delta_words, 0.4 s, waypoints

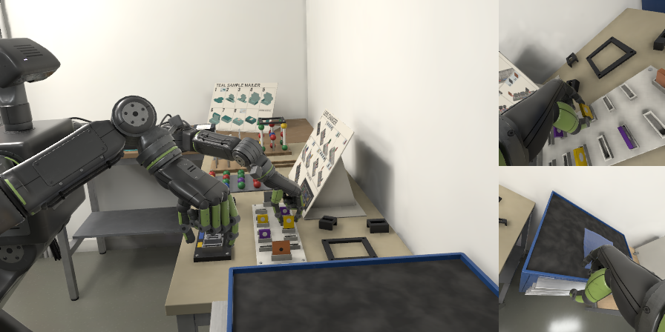R -83 317 654, 0 100 1, 94 0 -33, 36, tips 15 12 124, 15 81 125, 7 44 74, -10 40 66, -21 39 60. L 81 509 1147, 0 100 0, -100 0 -2, 14, tips 15 -26 124, 15 -66 125, 6 -43 72, -10 -40 64, -21 -39 58. Base. Camera 558, -2 29 96, 100 6 0

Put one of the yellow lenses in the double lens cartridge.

R right 0 open 1t500500500i500500500m500500499r500500500l500500500 L left 36 up 57 near 12 tipaway 0 close 14t501482495i502515495m500500496r500500496l501499496 B500500500
